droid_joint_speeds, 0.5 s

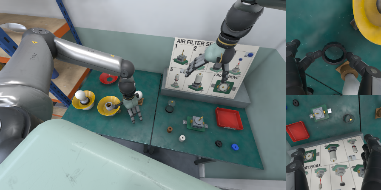R joints 118 19 -107 88 -83 26 67, 557 -90 1113, 0 0 -100, 0 100 0, 126, tips 0 -75 145, 23 74 147, 0 74 147, -23 74 147. L joints 87 47 -112 120 -69 -14 32, 406 219 843, 0 0 -100, 63 78 0, 51, tips 0 37 145, 23 -78 145, 0 -32 146, -23 -84 143. Torso joints 767. Base. Camera 122 28 1482, 53 21 -82, 37 -93 0

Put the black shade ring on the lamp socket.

[0.01, 0.00, 0.00, -0.01, -0.01, 0.01, -0.01, 0.00, 0.000, 0.000, 0.000, 0.000, 0.000, 0.000, 0.000, 0.000, 0.000, 0.000, 0.000, 0.000, 0.16, 0.06, 0.04, 0.13, -0.10, 0.13, 0.45, 0.71, 0.000, 0.000, 0.000, 0.000, 0.000, 0.000, 0.000, 0.000, 0.000, 0.000, 0.000, 0.000, -0.009, 0.000, 0.000, 0.000]
